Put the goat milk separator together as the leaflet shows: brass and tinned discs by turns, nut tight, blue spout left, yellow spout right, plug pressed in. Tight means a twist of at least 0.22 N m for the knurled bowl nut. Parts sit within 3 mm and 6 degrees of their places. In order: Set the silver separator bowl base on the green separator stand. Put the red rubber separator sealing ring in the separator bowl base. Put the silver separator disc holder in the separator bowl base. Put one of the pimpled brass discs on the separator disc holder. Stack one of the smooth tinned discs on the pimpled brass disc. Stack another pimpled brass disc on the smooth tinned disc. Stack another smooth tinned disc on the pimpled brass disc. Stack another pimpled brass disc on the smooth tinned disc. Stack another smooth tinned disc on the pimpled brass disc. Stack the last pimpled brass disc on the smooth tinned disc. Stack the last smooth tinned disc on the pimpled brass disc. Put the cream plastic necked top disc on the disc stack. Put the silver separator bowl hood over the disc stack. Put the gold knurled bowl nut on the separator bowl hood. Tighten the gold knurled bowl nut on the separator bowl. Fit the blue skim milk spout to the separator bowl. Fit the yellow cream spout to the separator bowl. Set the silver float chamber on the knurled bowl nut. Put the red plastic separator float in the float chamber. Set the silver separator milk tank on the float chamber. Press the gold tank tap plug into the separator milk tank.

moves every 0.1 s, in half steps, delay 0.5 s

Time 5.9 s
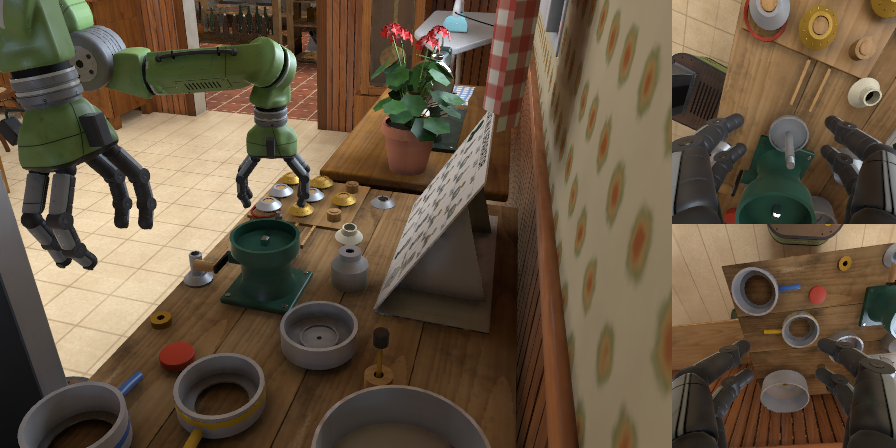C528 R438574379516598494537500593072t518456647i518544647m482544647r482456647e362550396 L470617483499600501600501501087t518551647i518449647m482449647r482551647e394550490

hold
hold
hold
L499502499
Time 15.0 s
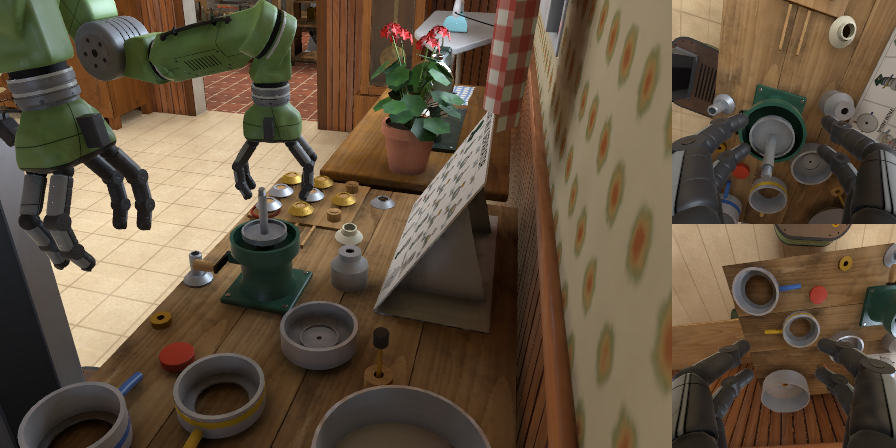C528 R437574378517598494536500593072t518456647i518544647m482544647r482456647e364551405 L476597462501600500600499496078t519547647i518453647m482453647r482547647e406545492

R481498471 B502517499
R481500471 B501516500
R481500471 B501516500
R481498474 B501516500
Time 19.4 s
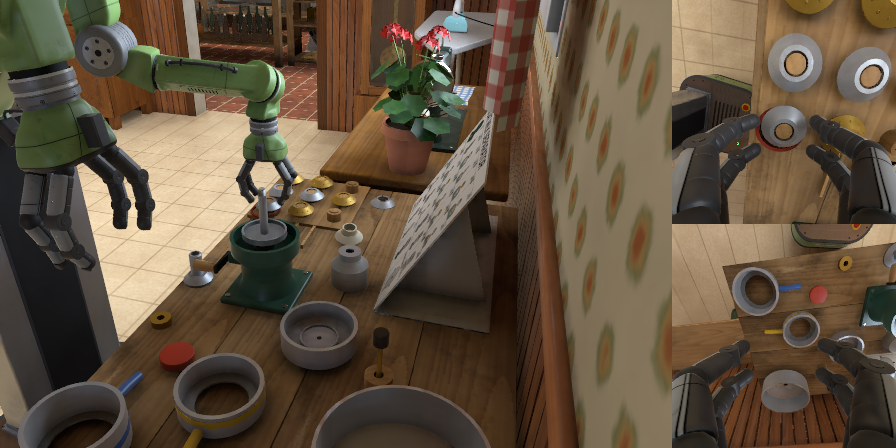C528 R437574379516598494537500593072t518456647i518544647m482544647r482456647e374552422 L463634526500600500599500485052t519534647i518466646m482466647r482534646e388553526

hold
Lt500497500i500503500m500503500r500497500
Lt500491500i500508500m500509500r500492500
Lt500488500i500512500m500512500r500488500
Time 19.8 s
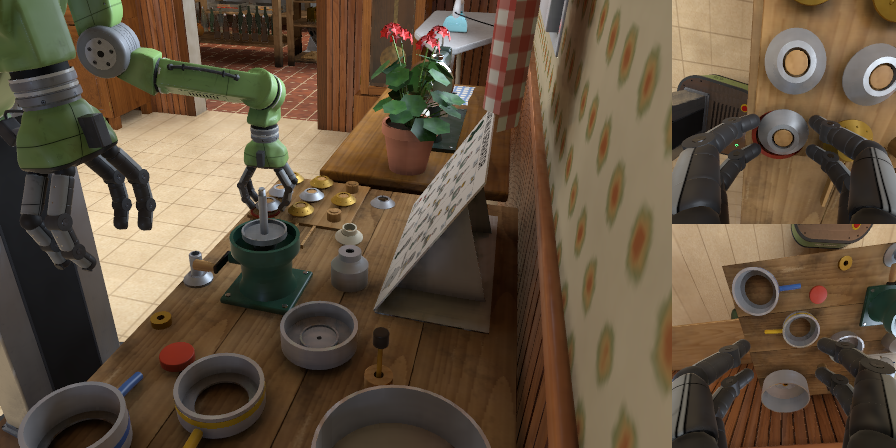C528 R437574379516598494537500593072t518456647i518544647m482544647r482456647e374552422 L463636526500600500599500485052t519534647i518466646m482466647r482534646e388553526

Lt500498500i500502500m500503500r500498500
Lt500496498i500506498m500506498r500495498
Lt500496498i500507498m500507497r500495498
Lt500493498i500509498m500509498r500492498
L499496501
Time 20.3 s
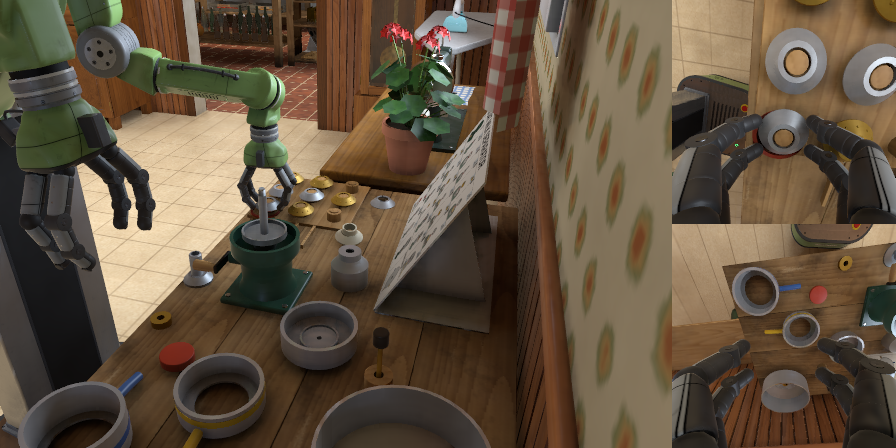C528 R437574379516598494537500593072t518456647i518544647m482544647r482456647e374551422 L463636526500600500599500485039t519527647i518472647m482472647r482527646e388553526

L500488500t499496500i500506499m500505499r500493499
L504466499t499498500i500504499m500504499r500495499
L516450496
L550458486t500497499i500505499
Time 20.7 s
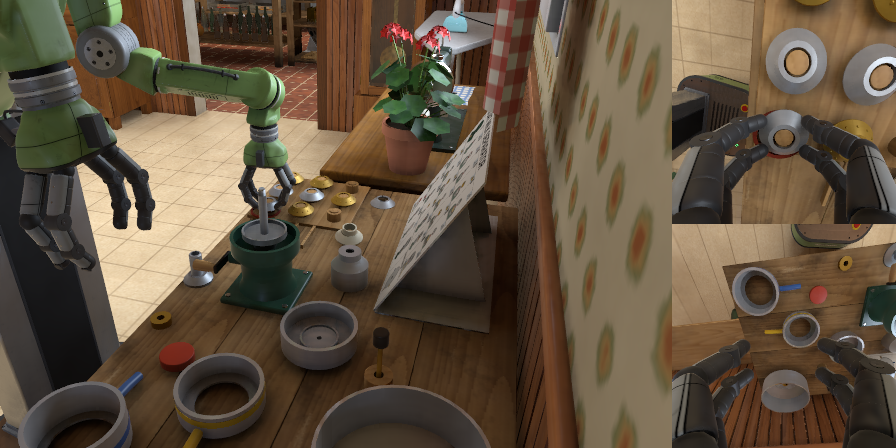C528 R437574379516598494537500593072t518456647i518544647m482544647r482456647e374552422 L463636526500600500599500485034t519524646i518475646m482475646r482525646e388553526

L584476476i500506499m500505499r500494499
L604490468i500505499r500495499
L609496467
L604498468i500506498r500494498
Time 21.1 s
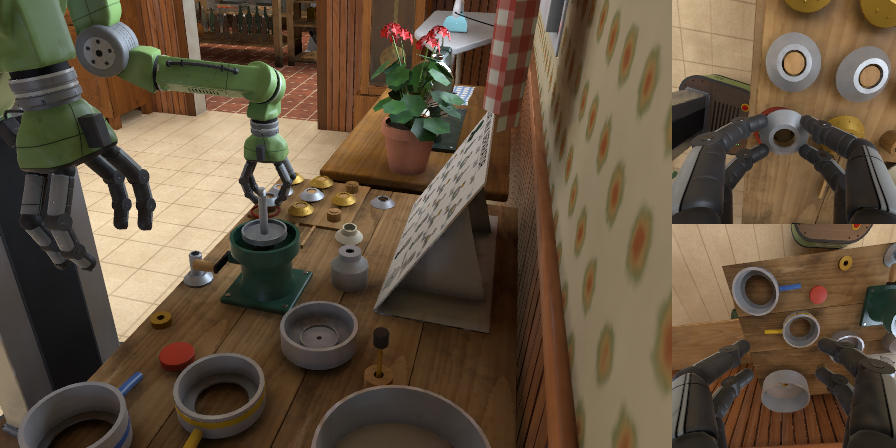C528 R437574379516598494537500593072t518456647i518544647m482544647r482456647e374552422 L464630525500600500599500485033t518524646i518475646m482475646r482525646e388552526

L593498473t500496499m500506499r500493498
L563506482500500497500i500507498m500507499
L534516490
L510514496
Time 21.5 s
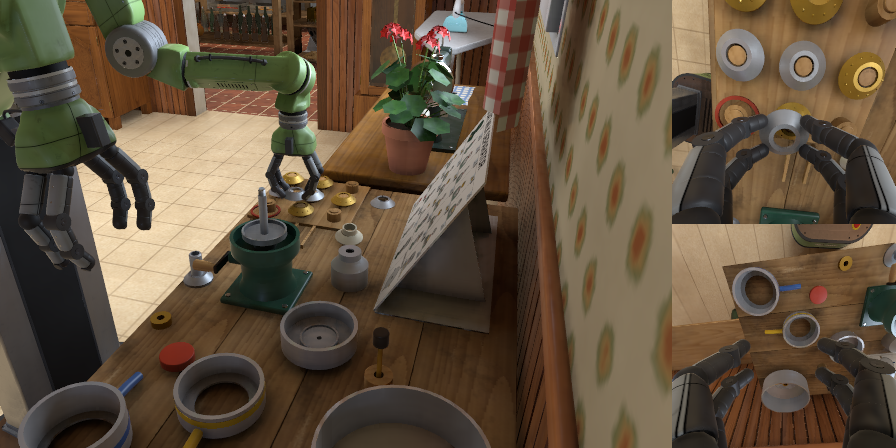C528 R438574379516598494537500593072t518456647i518544647m482544647r482456647e374551422 L488627518499600501599501485033t519524646i518475646m482475646r482525646e409552525

hold
Li500506498m500505498r500494498
Lt499498500i500504499m500504499r500495499
L500502500
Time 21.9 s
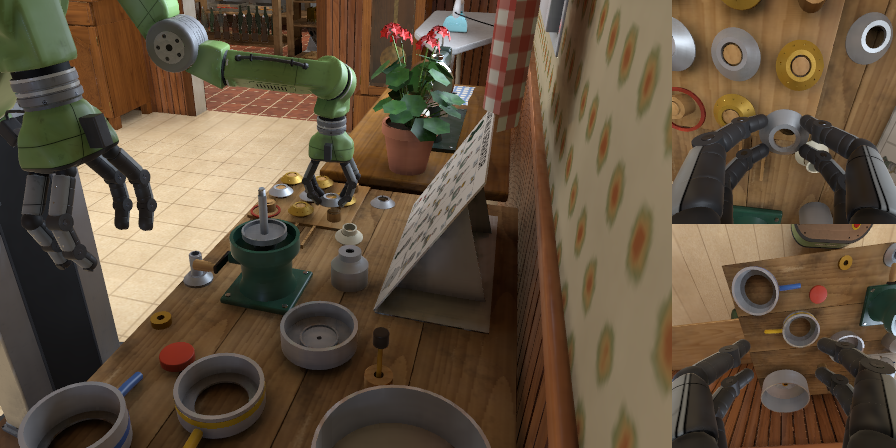C528 R438574379516598494537500593072t518456647i518544647m482544647r482456647e374552422 L500629515500600501599500485033t519524646i518475646m482476646r482525646e425549523

L499516501
L499528501500500497500t500497499
L496528501
L497516500i500505499m500505499
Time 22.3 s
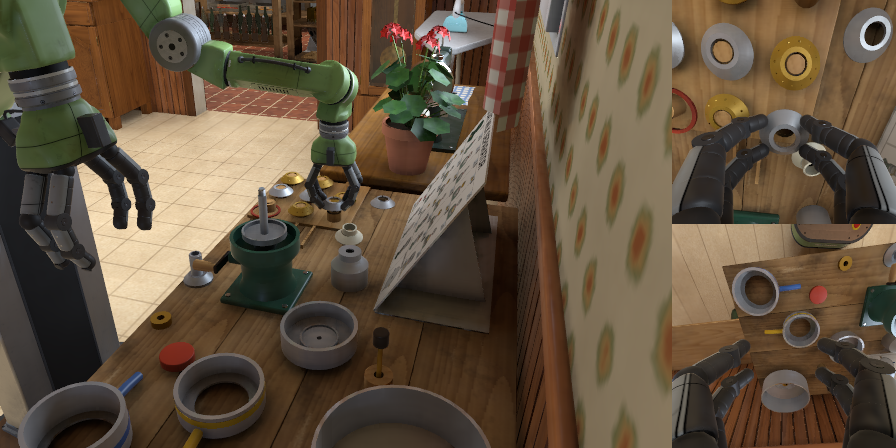C528 R437574379516598494537500593072t518456647i518544647m482544647r482456647e374552422 L500630515500600501599500485033t519524646i518475646m482476646r482525646e425549523

L499508501501500499500i500504499m500504499
L499502501
hold
hold
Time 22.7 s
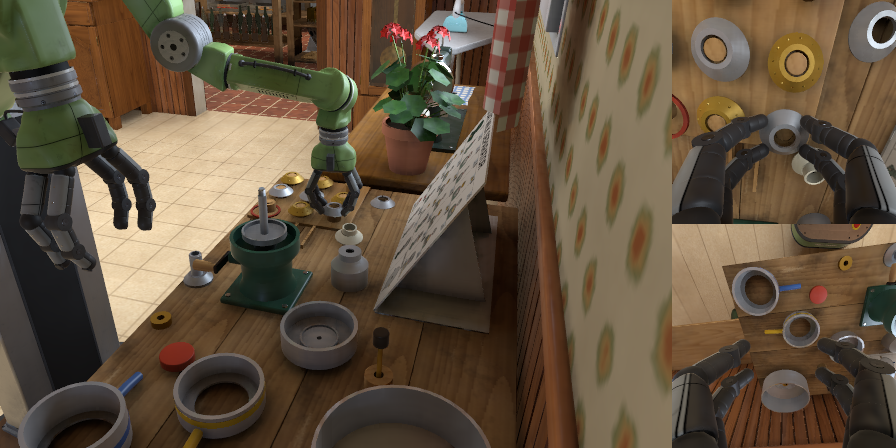C528 R438574379516598494537500593072t518456647i518544647m482544647r482456647e374552422 L500634515501600501599499485033t519524646i518475646m482475646r482525647e426549523

hold
Lr500496499
Lt500502500i500500499m500499500r500500499
Lt500510500i500491500m500491500r500508500
Lt500515500i500486500m500485500r500514500
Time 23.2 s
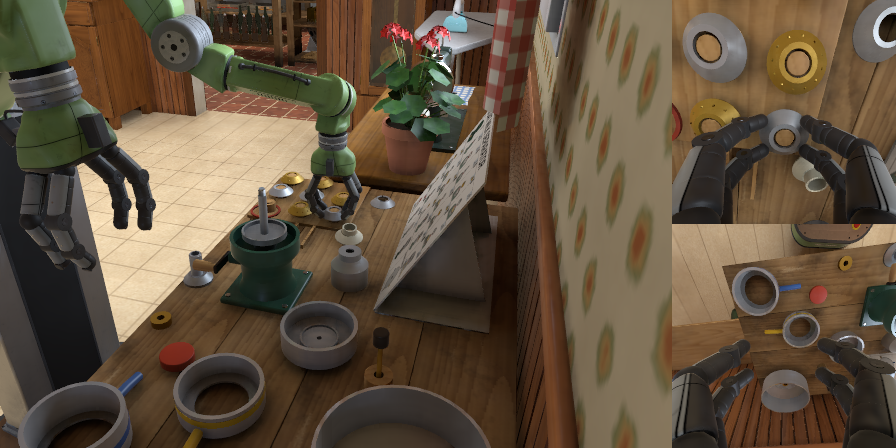C528 R437574379516598494537500593072t518456647i518544647m482544647r482456647e374552422 L500636515502600501599498485033t519524646i518475646m482475646r482525647e426549523

Lt500513500i500486500
Li500491500
Li500496500
hold
L497494500
L496474501
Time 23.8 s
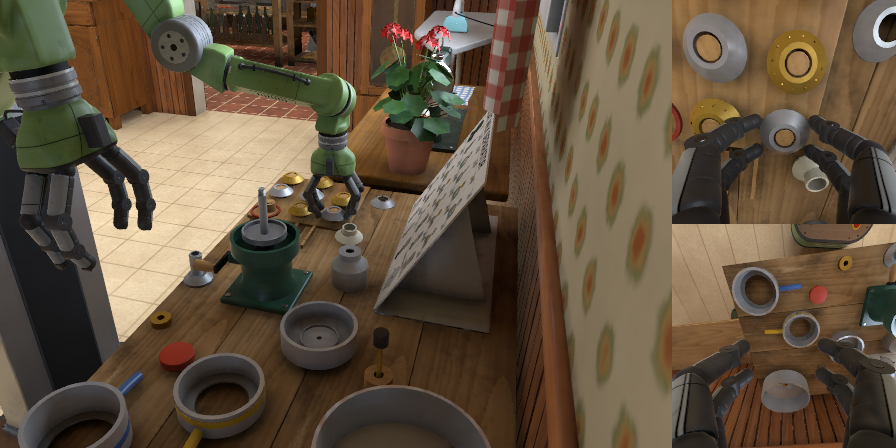C528 R437574379516598494537500593072t518456647i518544647m482544647r482456647e374552422 L500636515502600501599498485058t519537646i518464646m482464646r482536647e426549523

L489454502
L462446509
L433448516
L413460521499500501500
L404478524
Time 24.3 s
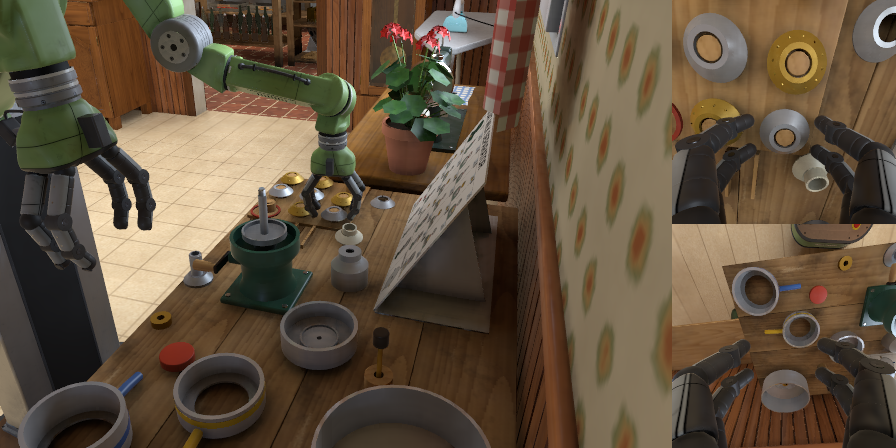C528 R438574379516598494537500593072t518456647i518544647m482544647r482456647e374552422 L500635515502600501599499485064t519540646i518460646m482461646r482539647e425549523

L402506524498500504500
L403526522
L412540520
L423544517
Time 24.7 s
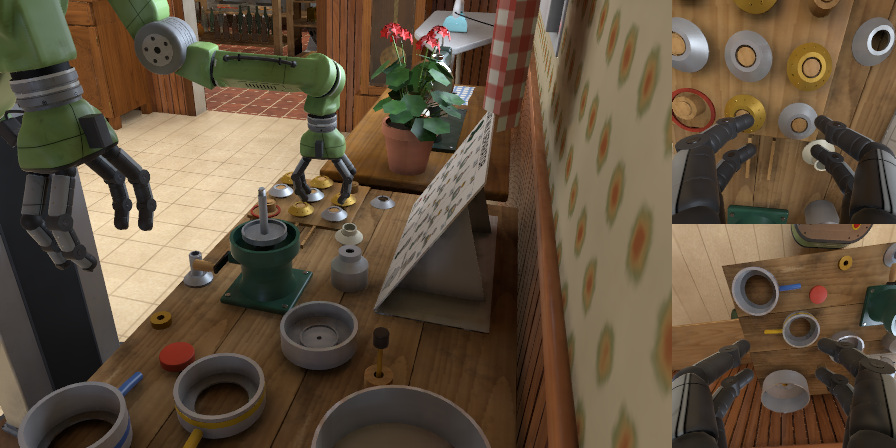C528 R437574379516598494537500593072t518456647i518544647m482544647r482456647e374552422 L488623518503600501599498485064t519540646i518460646m482461646r482539647e410551525

L449542513
L474534508
L491520503
hold
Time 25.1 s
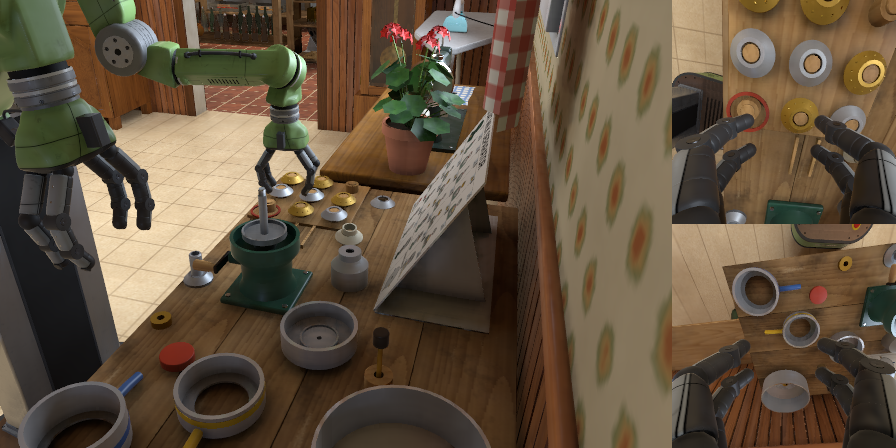C528 R437574379516598494537500593072t518456647i518544647m482544647r482456647e374551422 L468627522501600500599499485064t519540646i518460646m482461646r482539647e392552526

L499500501
hold
hold
hold
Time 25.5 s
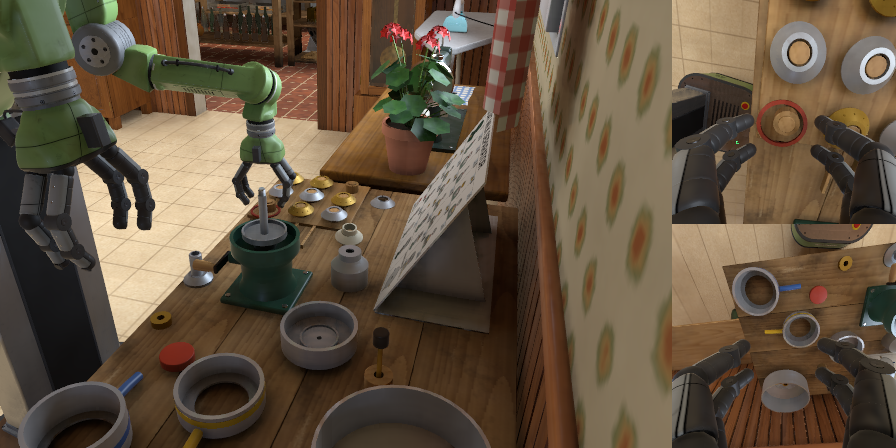C528 R437574379516598494537500593072t518456647i518544647m482544647r482456647e374551422 L461634524501600500599499485064t519540646i518460646m482461646r482539647e386552526

L499514501499500501500
L499526501
L500520500
hold
L497500500
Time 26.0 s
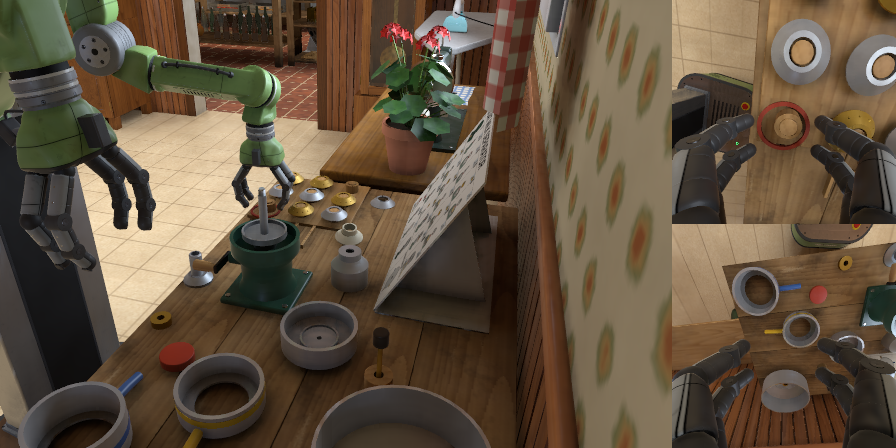C528 R437574379516598494537500593072t518456647i518544647m482544647r482456647e374552422 L461634524501600500599499485064t519540646i518460646m482461646r482539647e386552526

hold
hold
hold
Lt500495500i500506500m500505500r500494500
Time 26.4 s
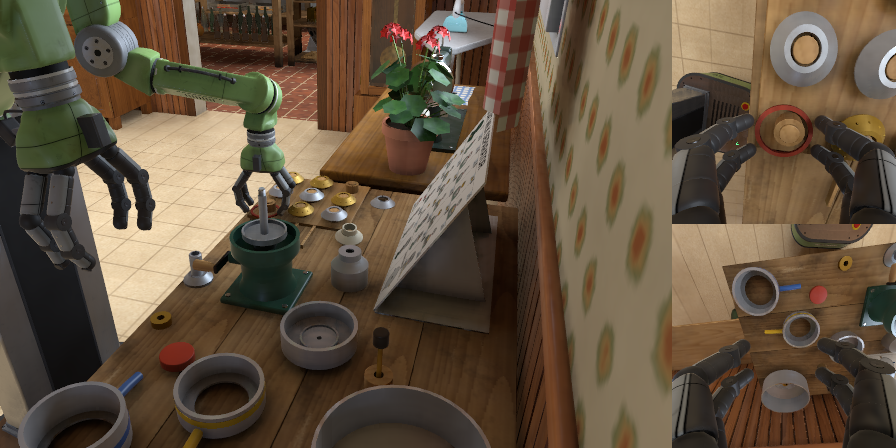C528 R438574379516598494537500593072t518456647i518544647m482544647r482456647e374551422 L461638524500600500599500485064t519540646i518460646m482461646r482539647e388552526

Lt500489500i500511500m500511500r500489500
Lt500488500i500512500m500512500r500488500
Lt500496500i500504500m500504500r500497500
Lt500496500i500507499m500506500r500493499
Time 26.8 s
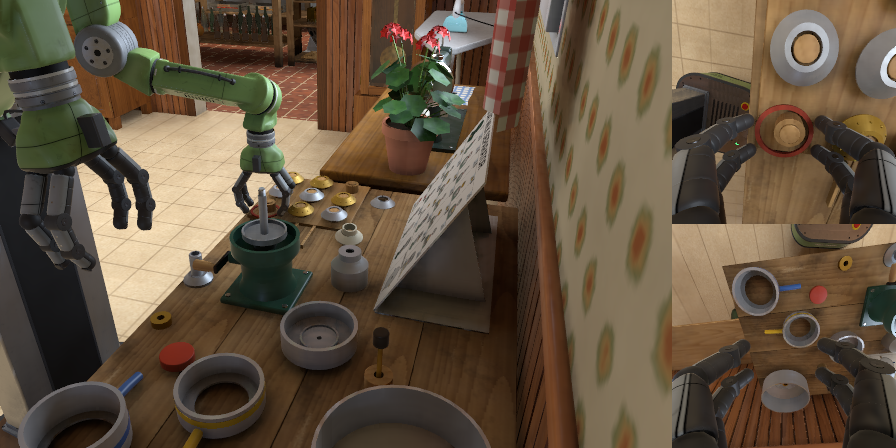C528 R437574379516598494537500593072t518456647i518544647m482544647r482456647e374552422 L461638524500600500599500485064t519540646i518460646m482461646r482539647e387552526

Lt500493498i500512497m500511498r500488497
L499498501t500493499i500512498
L500494500
L500478500
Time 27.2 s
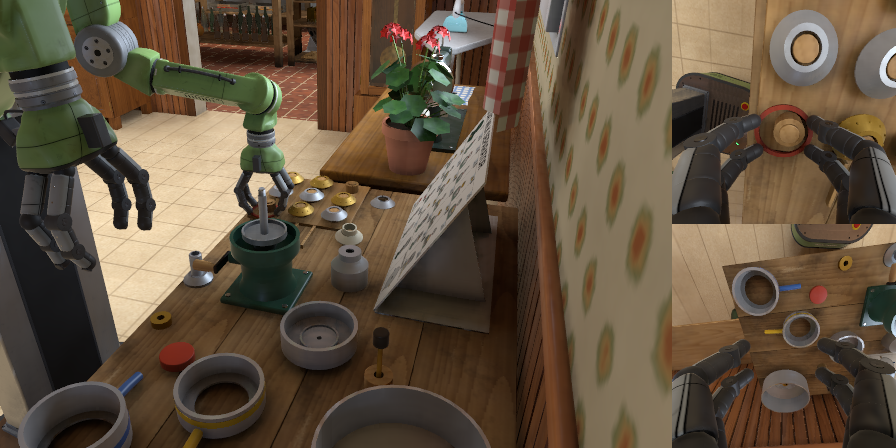C528 R437574379516598494537500593072t518456647i518544647m482544647r482456647e374551422 L461638524500600500599500485046t519530646i518468647m482469646r482531647e387552526

L499454501
L499432493
L501414480
L504410461e503496509
L508416438e517500509
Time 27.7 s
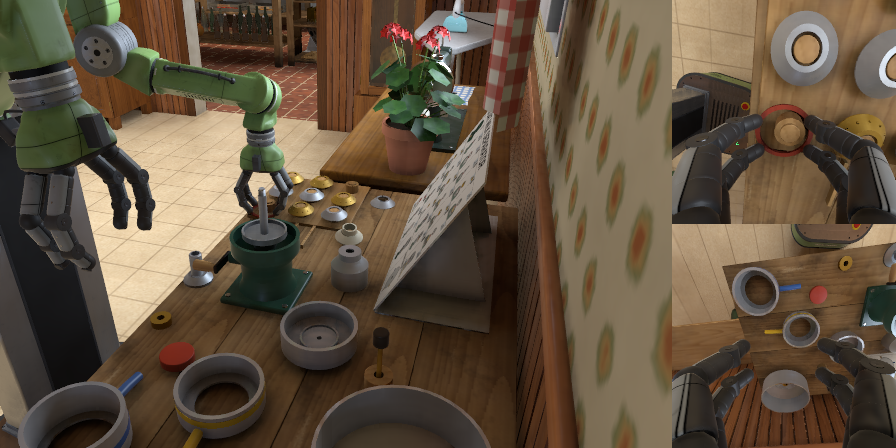C528 R437574379516598494537500593072t518456647i518544647m482544647r482456647e374552422 L461637524500600499599500485044t519529646i518469647m482470646r482531647e387552526

L511426421
L513432411
L511436407
L510438406
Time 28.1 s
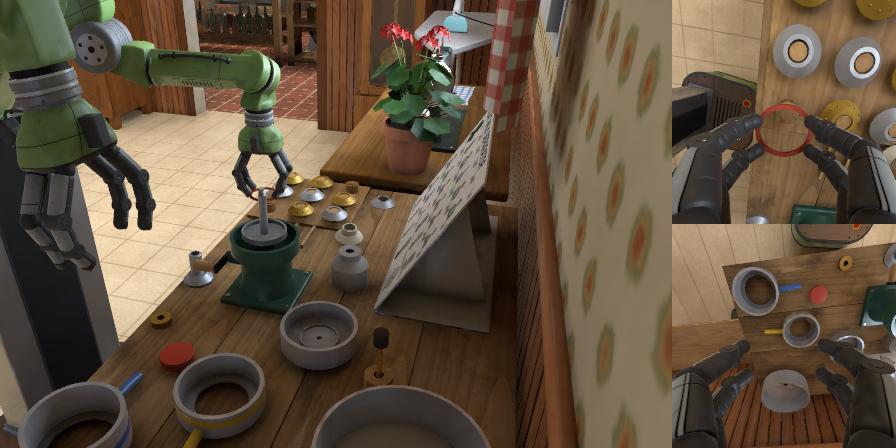C528 R437574379516598494537500593072t518456647i518544647m482544647r482456647e374552422 L461619519501600500599499485044t519529646i518469647m482470646r482531647e385551527

L510438406
L510436406
L510436406
L513436406
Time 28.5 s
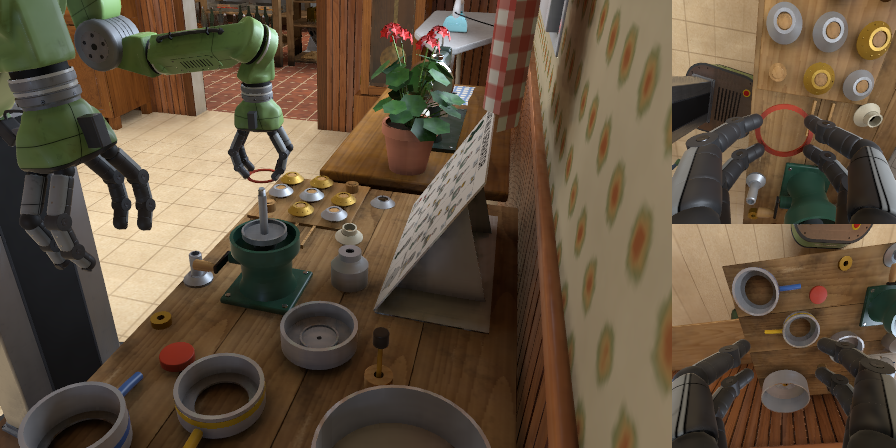C528 R438574379516598494537500593072t518456647i518544647m482544647r482456647e374552422 L464604501501600500599499485044t519529646i518469647m482470646r482531647e392550528

L513438406
L510438406
L509458407
L510490411
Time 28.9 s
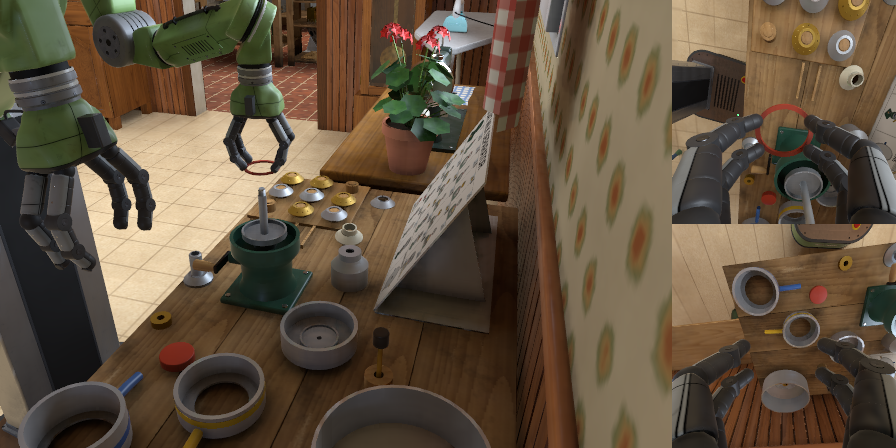C528 R437574379516598494537500593072t518456647i518544647m482544647r482456647e374552422 L466593484500600500599500485044t519529646i518469647m482470646r482531647e403546522

L506528431
L503564462
L500584486
L500590500
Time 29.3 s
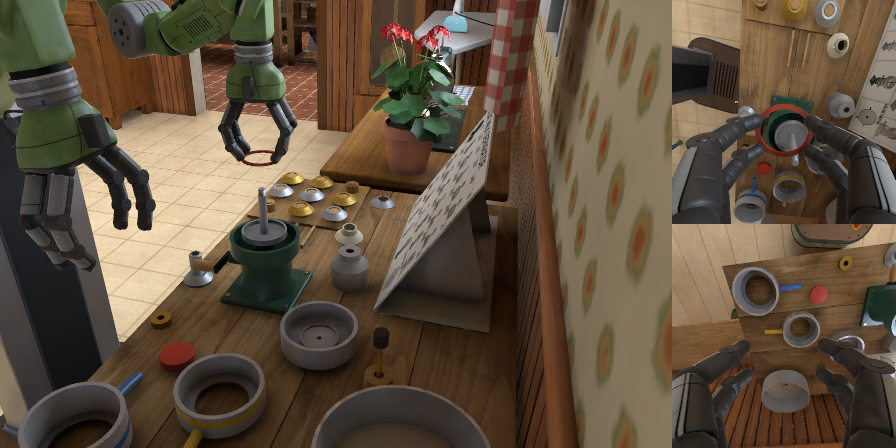C528 R437574379516598494537500593072t518456647i518544647m482544647r482456647e374552422 L469580461500600500599500485044t519529646i518469647m482470646r482531647e414539511

L500578506
L498558507
L498534504
L498516504
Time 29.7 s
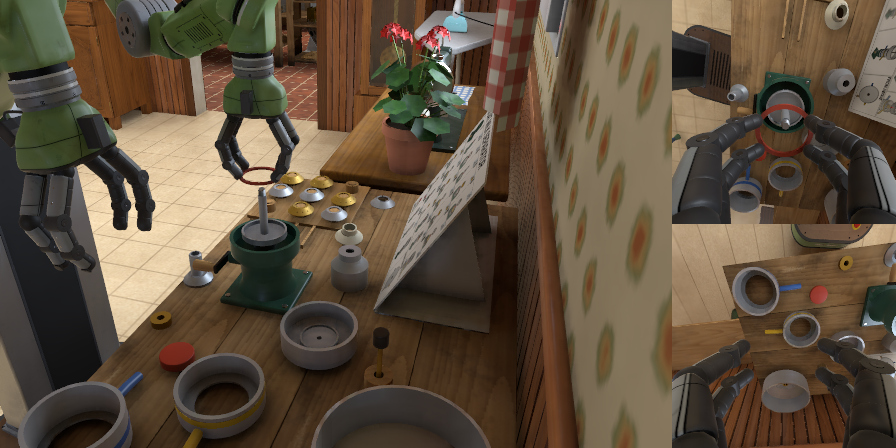C528 R437574378516598494537500593072t518456647i518544647m482544647r482456647e374552422 L470589451499600501599501485044t519529646i518469647m482470646r482531647e418541505

hold
hold
hold
hold
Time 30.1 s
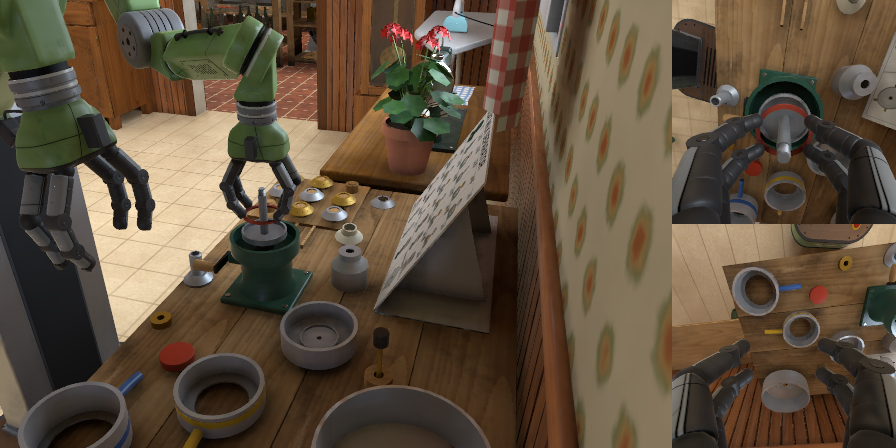C528 R437574379516598494537500593072t518456647i518544647m482544647r482456647e374552422 L470603451499600500599501485044t519529646i518469647m482470646r482531647e417545506

hold
L500498503
hold
hold
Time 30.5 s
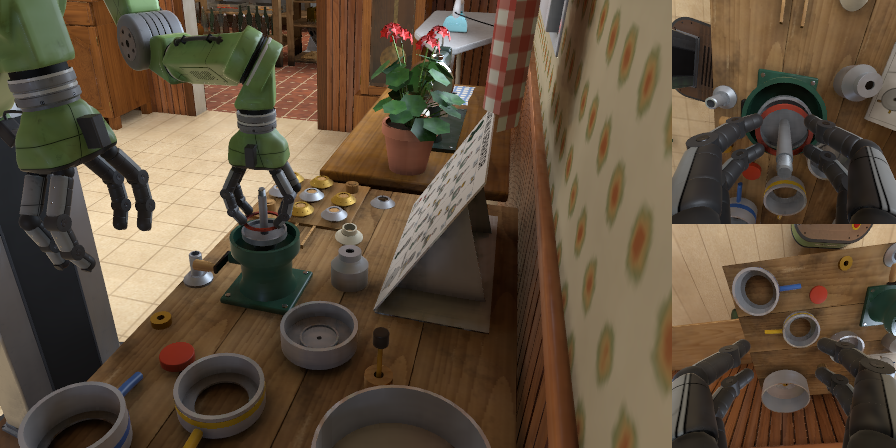C528 R437574379516598494537500593072t518456647i518544647m482544647r482456647e374552422 L471604451500600500599500485044t519529646i518469647m482470646r482531647e416545506

hold
L497510503501500499500
L497520503
L497520500503500500500
L497514500
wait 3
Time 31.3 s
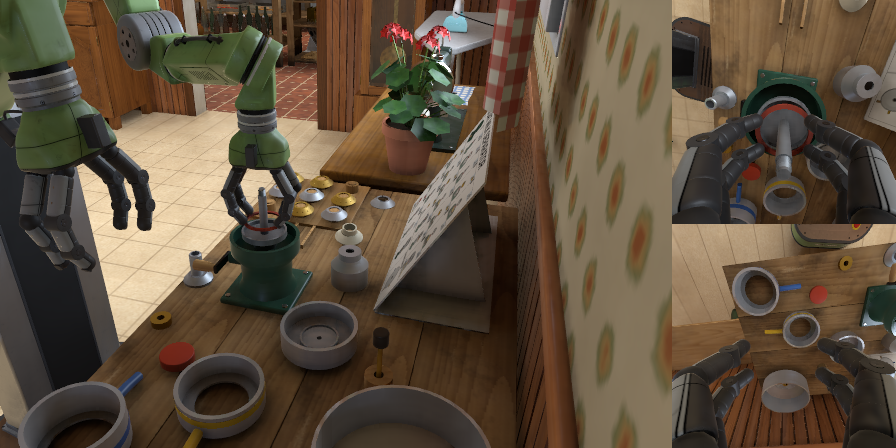C528 R437574379516598494537500593072t518456647i518544647m482544647r482456647e374552422 L470606451500600500599500485044t519529646i518469647m482470646r482531647e416545506

hold
Lt500498499i500507499m500506499r500493499
Lt500504500i500500499m500499500r500501500
Lt499508500i500494500m500494500r500506500
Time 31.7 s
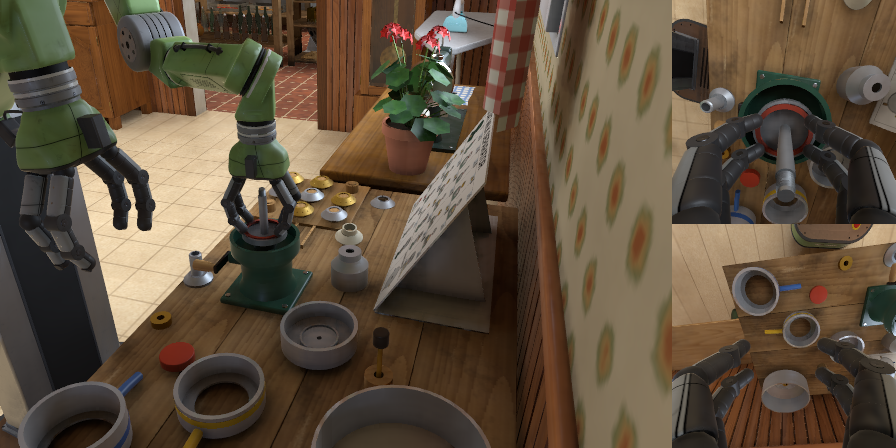C528 R437574378516598494537500593072t518456647i518544647m482544647r482456647e374552422 L470609451500600501599500485044t519529646i518469647m482470646r482531647e417545506

Lt499508500i500493500m500492500r500507500
hold
Lt500502500m500497500r500503500
Li500499500
L499494501
L499472501
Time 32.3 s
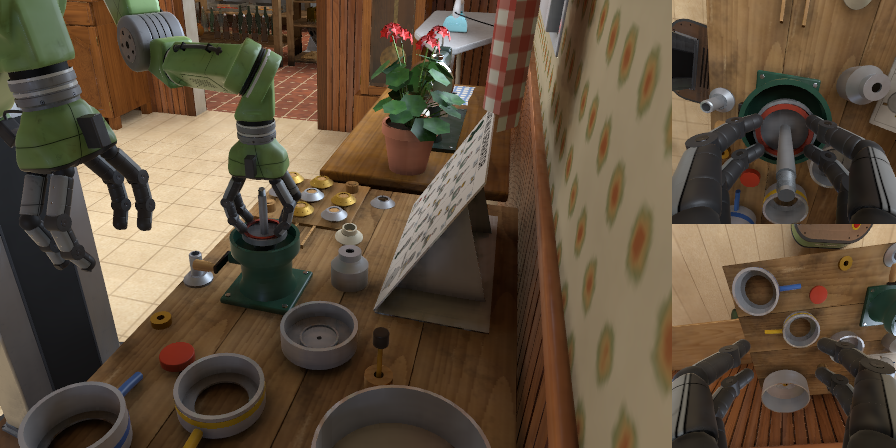C528 R437574379516598494537500593072t518456647i518544647m482544647r482456647e374552422 L470609451500600501599500485051t518534646i518467646m482468646r482533647e417545506

L499446501
L494420503496498498500
L481410506492492500500
L456422511476478501500
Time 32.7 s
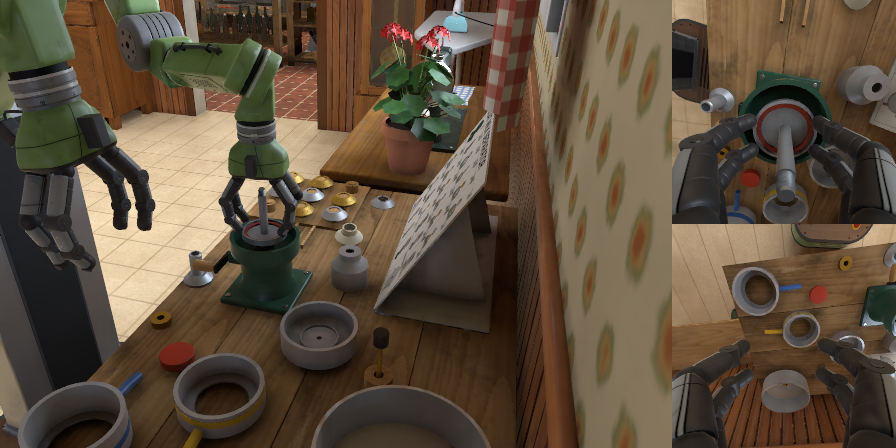C528 R437574379516598494537500593072t518456647i518544647m482544647r482456647e374552422 L470608451500600501599500485058t518537646i518463647m482463646r482537647e417545506

L430450516463466502500
L414502520455460501500
L412548520452458498500
L422578519458462496500
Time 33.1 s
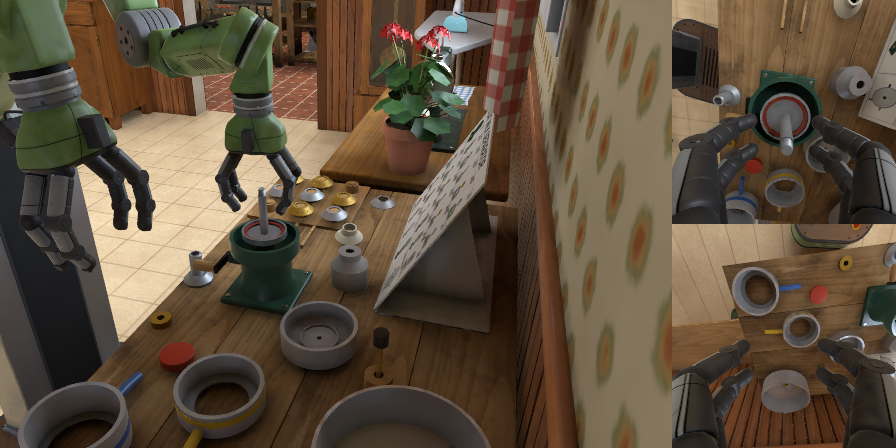C528 R437574378516598494537500593072t518456647i518544647m482544647r482456647e374552422 L468591451501600496599498489058t518537646i518463647m482463646r482537647e415543508

L434590515463468493500
L443596512468470492500
L449592513471474492500
L463572510480484494500
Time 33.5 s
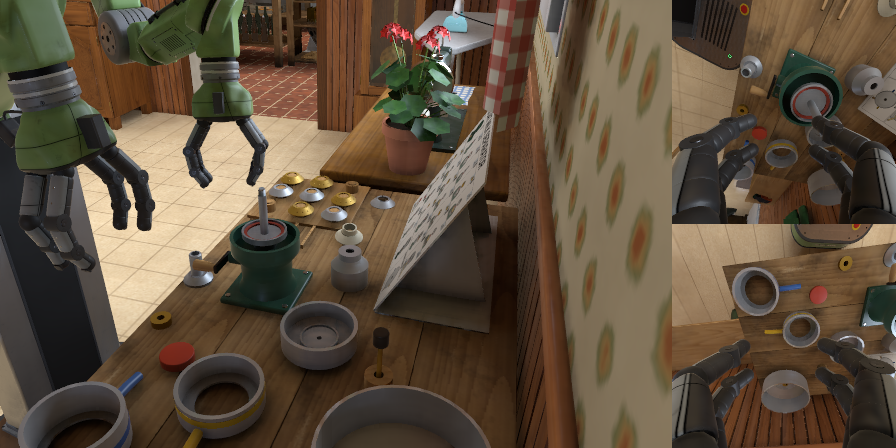C528 R437574379516598494537500593072t518456647i518544647m482544647r482456647e374552422 L453592453506595469599498515058t518537646i518463647m482463646r482537647e396547527

L480550508487492495500
L490526504
L494510503
hold
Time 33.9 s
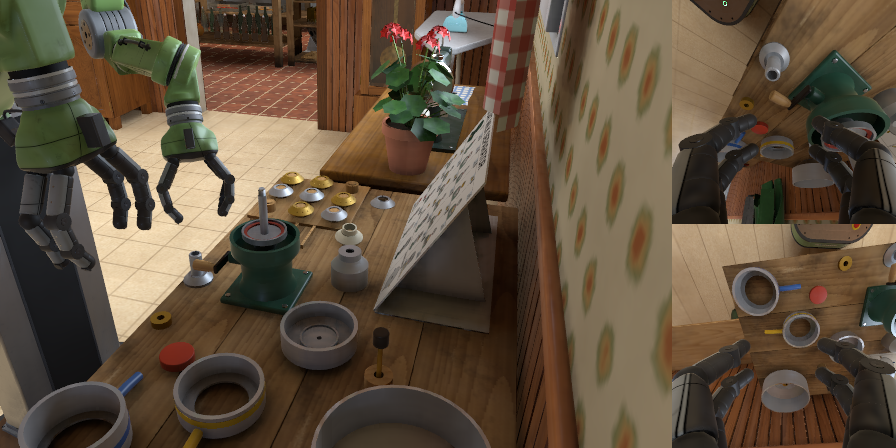C528 R437574379516598494537500593072t518456647i518544647m482544647r482456647e374552422 L441611455519585451593500536058t518537646i518463647m482463646r482537647e382547546

hold
Lt500497500i500503500m500503500r500497500
Lt500492500i500508500m500508500r500492500
Lt500498500i500503500m500503500r500497500
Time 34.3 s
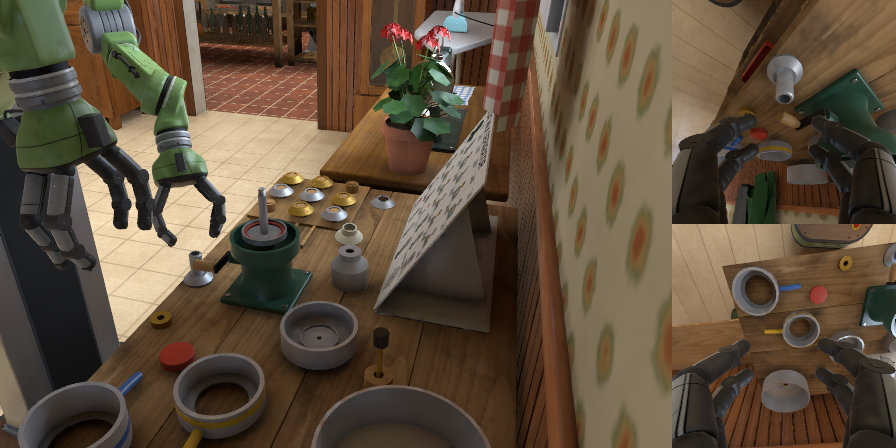C528 R437574379516598494537500593072t518456647i518544647m482544647r482456647e374552422 L438617456523582447592500540058t518537646i518463647m482463646r482537647e380547549

Lt500494499i500509499m500509499r500491499
Lt500497500i500504500m500503500r500497500
Lt500496500i500505500m500504500r500495500
Lt500499500i500502500r500498500
Lt500496499i500508498m500508498r500492498
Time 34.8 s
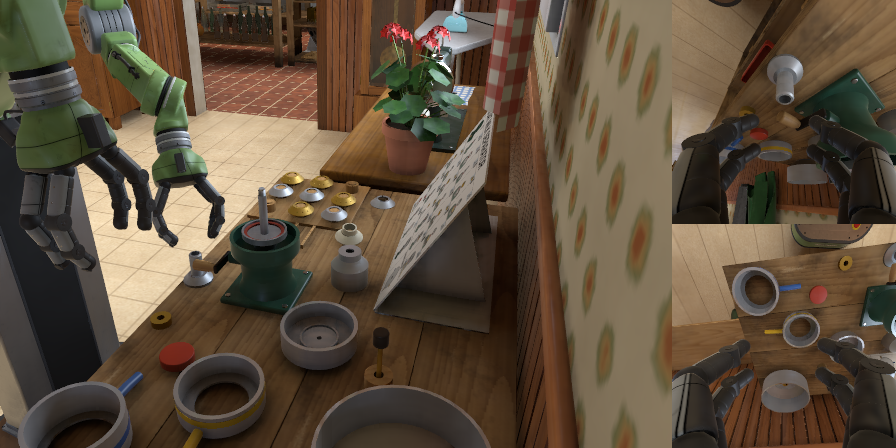C528 R437574379516598494537500593072t518456647i518544647m482544647r482456647e374552422 L438617456523582447592500540048t518532646i518468647m482468646r482532647e380547549

L499504501t500499500i500501500m500501500r500499500
L499526501t500496500i500505499m500505499r500495499
L499548501t500500501i500497501m500497501r500503501
L499554501
L499544501500498500500m500497501
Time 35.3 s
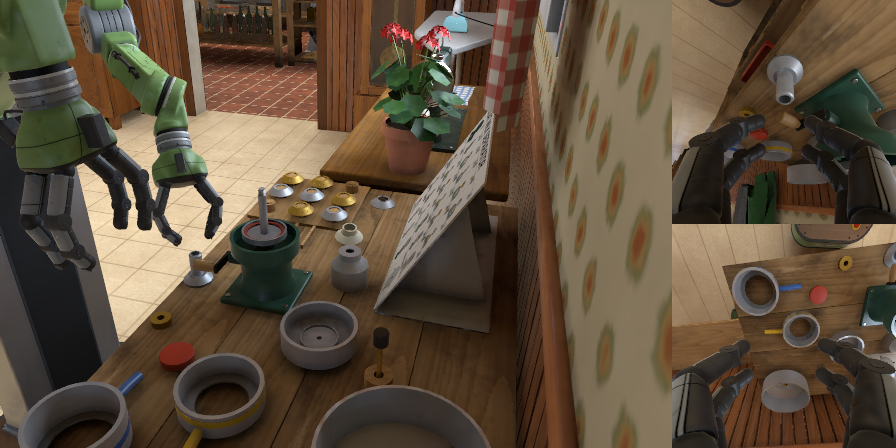C528 R437574379516598494537500593072t518456647i518544647m482544647r482456647e374552422 L438617456523582447592500540038t518528646i518474646m482473646r482526646e380547549

L499524501t500501500
hold
hold
hold
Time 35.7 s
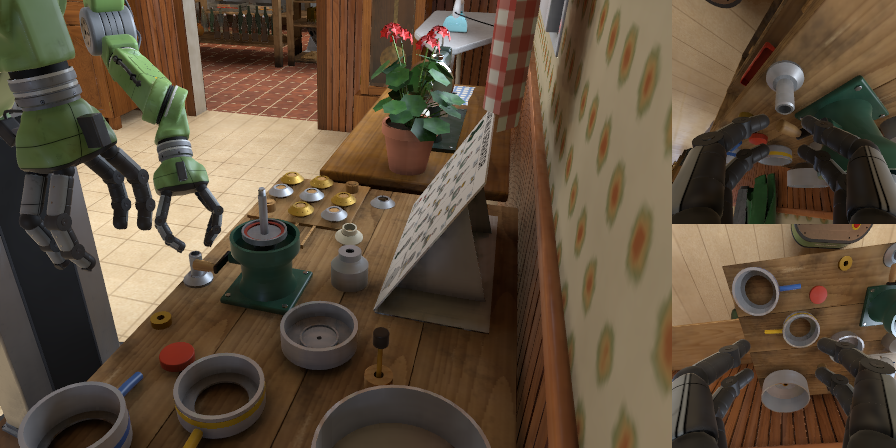C528 R437574379516598494537500593072t518456647i518544647m482544647r482456647e374552422 L439626456523582447592500540035t518526646i518475646m482474646r482526646e382549548

L499500501t500497500i500502500m500502500r500498500
Lt500492500i500508500m500508500r500492500
Lt500488500i500512500m500512500r500489500
Lt500488500i500512500m500512500r500488500
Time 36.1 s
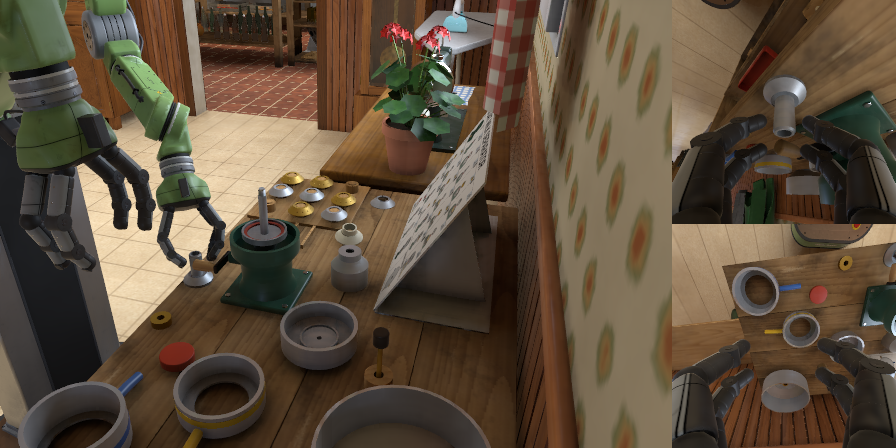C528 R437574379516598494537500593072t518456647i518544647m482544647r482456647e374552422 L439629456523582448591500540038t518527646i518474646m482473646r482527646e382549547

Lt500498499i500503499m500503499r500497499
Lt500494497i500510496m500509496r500491496
Lt500488494i500519491m500516492r500484492
Lt500484493i500523490m500520491r500480491
L500494500i500522490m500515493r500487494
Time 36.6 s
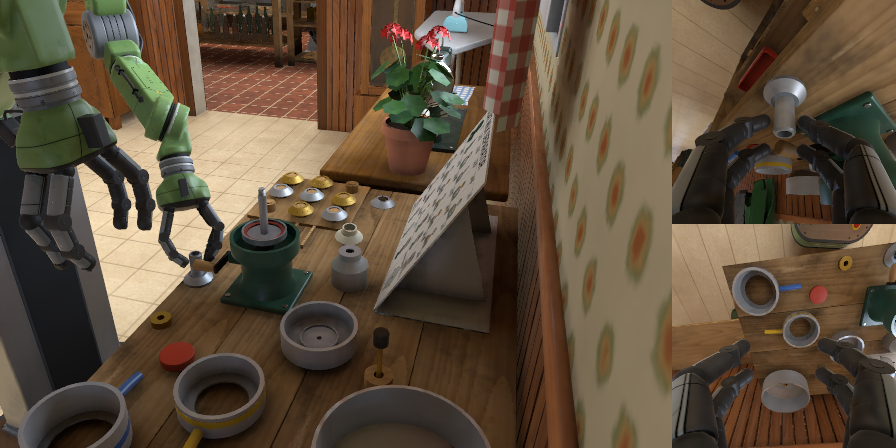C528 R437574379516598494537500593072t518456647i518544647m482544647r482456647e374552422 L439629456523582448591500540021t518518647i518482647m482481647r482519647e382549547

L500472497t500484493m500512494r500491496
L502446496m500512494r500493497
L501422499
L500408500t500485494
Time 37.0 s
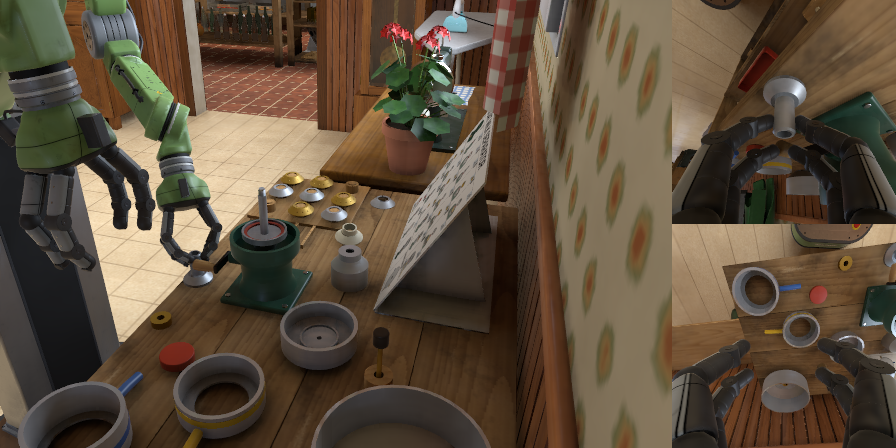C528 R437574379516598494537500593072t518456647i518544647m482544647r482456647e374552422 L438629456523582448592500540017t518516646i518484646m482491643r482507642e382549547

L503400500
L507398499
L519398496
L530400494
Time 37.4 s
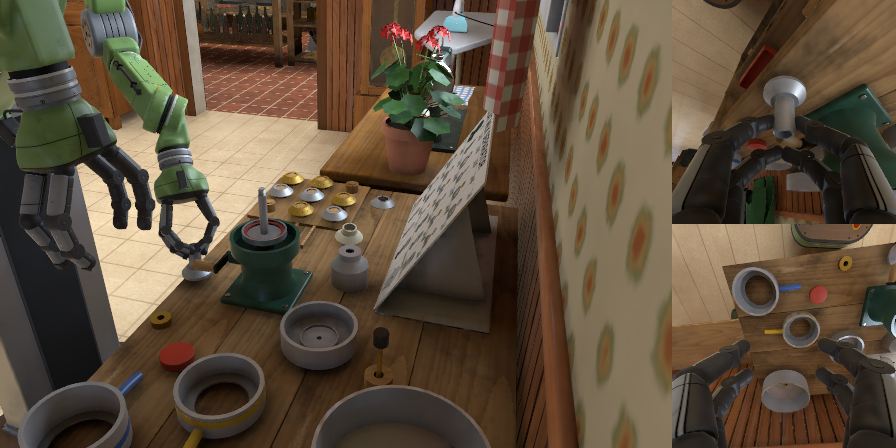C528 R437574379516598494537500593072t518456647i518544647m482544647r482456647e374552422 L438622456523582448592500540016t518516646i518484646m482493642r482504641e381547549

L544404489
L557412485
L574422483
L584434481
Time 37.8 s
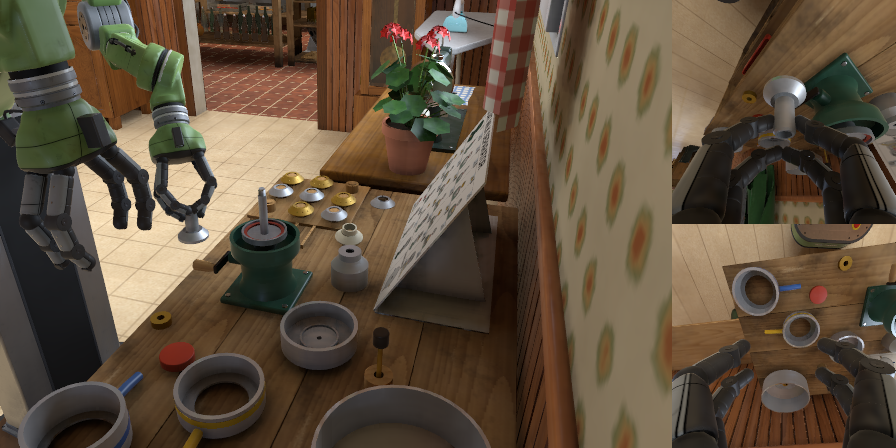C528 R437574379516598494537500593072t518456647i518544647m482544647r482456647e374552422 L440601456523582448591500540016t518516646i518484646m482493642r482504641e379545550

L590456482
L587478481
L564500486
L534514493
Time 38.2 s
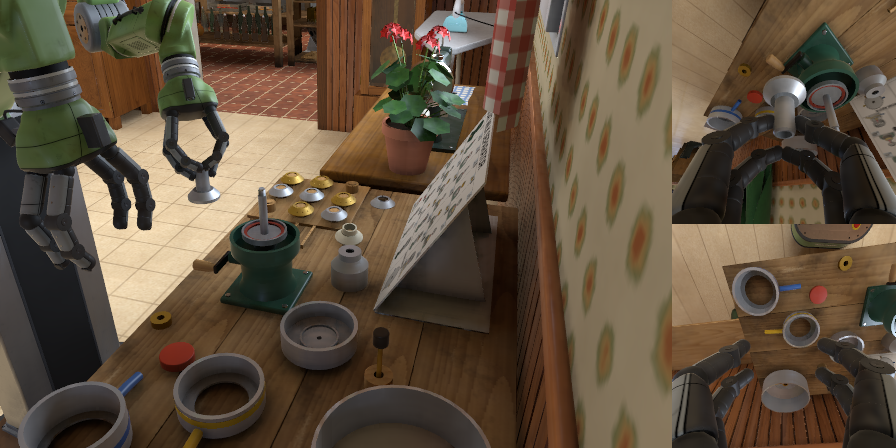C528 R437574379516598494537500593072t518456647i518544647m482544647r482456647e374552422 L450581453523582447592500540016t518516646i518484646m482493642r482504641e385546538

L510514499
hold
hold
hold
